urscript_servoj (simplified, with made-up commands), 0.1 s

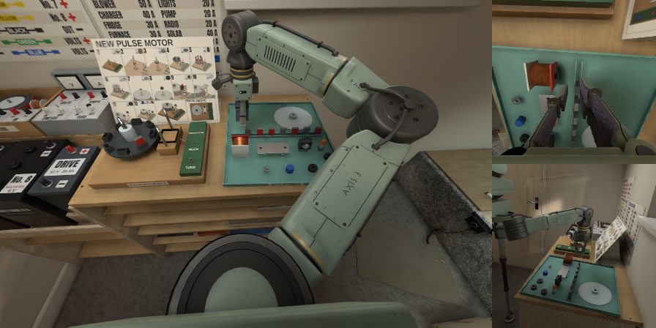R joints 54 107 -78 97 109 -99 135, 722 -20 97, 0 0 -100, 100 3 0, 21. Torso joints 565. Base. Head -3 52. Camera 231 -4 468, 62 -4 -78, -6 -100 0
servoj([0.9417, 1.8722, -1.3690, 1.7002, 1.9038, -1.7218, 2.3594])
rq_move(211)
set_torso([0.565])
set_base([0.000, 0.000, 0.0000])
set_head([-0.0573, 0.9008])

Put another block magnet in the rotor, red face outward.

servoj([0.9585, 1.8602, -1.3823, 1.6859, 1.8813, -1.7158, 2.3658])
set_base([0.000, 0.000, -0.0001])
set_head([-0.0546, 0.8987])
